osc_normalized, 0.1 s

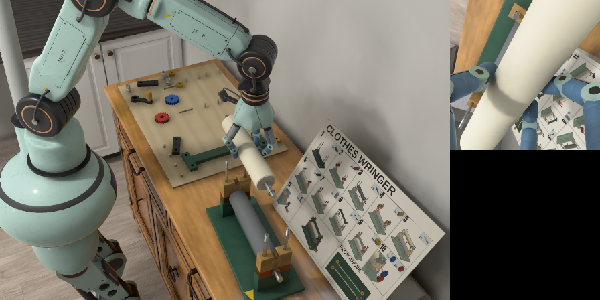R 396 -322 285, 0 1 -100, 100 -10 0, 41, tips 0 -40 146, 15 17 143, -16 17 143. Base. Camera -50 -1070 1061, 33 67 -67, 90 -44 1

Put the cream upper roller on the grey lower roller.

[-0.019, -0.120, -0.055, 0.000, 0.000, 0.000, 0.62, 0.000, 0.000, 0.000, 0.000, 0.000, 0.000, 0.000, 0.000, 0.000, 0.000, 0.000, 0.000]
